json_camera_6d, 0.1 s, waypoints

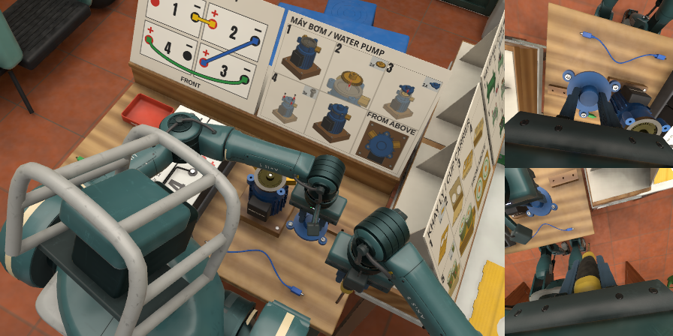R 178 204 864, -3 52 85, 88 41 -22, 29. L 136 122 1098, -3 53 85, -89 -41 22, 34. Base. Camera 1163, 3 -52 -85
{"right": {"position": [0.178, 0.204, 0.864], "rotation": [0.465, -0.747, 0.476, 0.885, 0.411, -0.218], "gripper": 0.029}, "left": {"position": [0.136, 0.122, 1.098], "rotation": [-0.460, 0.747, -0.480, -0.887, -0.406, 0.219], "gripper": 0.034}, "base": [0.000, 0.000, 0.000]}

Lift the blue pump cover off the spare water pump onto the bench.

{"right": {"position": [0.178, 0.204, 0.863], "rotation": [0.465, -0.747, 0.476, 0.885, 0.411, -0.218], "gripper": 0.000}, "left": {"position": [0.134, 0.141, 1.128], "rotation": [-0.465, 0.746, -0.478, -0.885, -0.408, 0.225], "gripper": 0.000}, "base": [0.000, 0.000, 0.000]}
